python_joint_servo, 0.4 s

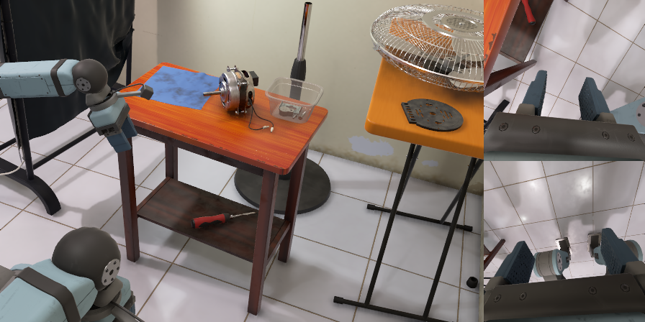R joints 72 12 -83 98 -107 95 -97, 510 38 670, 0 0 -100, 0 -100 0, 94. L joints -51 23 49 136 47 -79 5, 213 577 594, 37 12 -92, 28 -96 -1, 47. Torso joints 23. Camera 804 -301 1312, -26 76 -59, 93 36 7
right.servo_j([1.253, 0.215, -1.442, 1.704, -1.872, 1.666, -1.688])
right.gripper.move(0.094)
left.servo_j([-0.882, 0.401, 0.849, 2.378, 0.820, -1.370, 0.086])
left.gripper.move(0.047)
torso.move(0.023)

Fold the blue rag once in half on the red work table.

left.servo_j([-0.880, 0.547, 1.103, 2.295, 1.099, -1.604, -0.052])
left.gripper.move(0.043)
